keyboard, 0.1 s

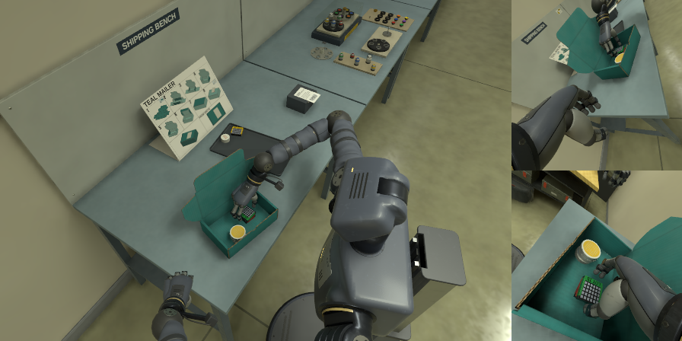R -45 1111 706, 0 100 0, -74 0 -68, 64, tips 14 7 125, 24 86 126, 6 86 125, -10 40 66, -21 39 60. L -216 1019 356, -10 98 17, -3 17 -99, 40, tips 14 -19 124, 21 -74 126, 4 -74 125, -13 -75 121, -27 -77 109. Base. Camera 1152, -1 77 63, 100 1 0

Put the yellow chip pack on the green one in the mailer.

R> d7 r22 w1 z2 L> x1
